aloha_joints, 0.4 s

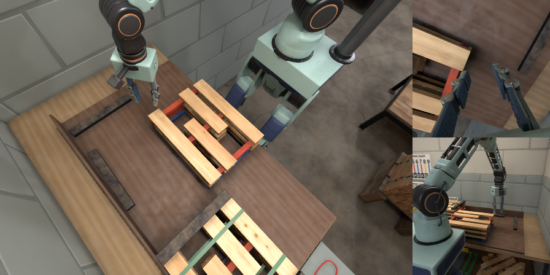R joints 32 36 17 95 -14 51 -48, 526 -184 974, 0 -2 -100, 62 -78 1, 44. Torso joints 404. Base. Camera 686 197 1535, -34 -25 -91, -73 68 8
[0.559, 0.635, 0.292, 1.651, -0.242, 0.883, -0.837, 0.32, 0.404, 0.000, 0.000, 0.000]

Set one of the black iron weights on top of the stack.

[0.531, 0.863, 0.218, 1.288, -0.228, 0.995, -0.638, 0.32, 0.404, 0.000, 0.000, 0.000]
